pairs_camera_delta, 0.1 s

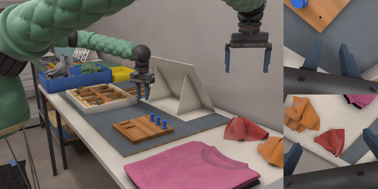R 349 -86 918, 4 95 31, -98 -2 20, 110. L 6 12 1326, 4 95 30, -87 -12 48, 32. Base. Camera 530, -4 -95 -30

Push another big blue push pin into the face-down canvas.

R: position x=+0 y=+0 z=+0 | L: position x=+24 y=+24 z=-47 rotation rx=-0.1 ry=+0.1 rz=-0.2 | base forward=+0 left=+0 turn_left=+0.0
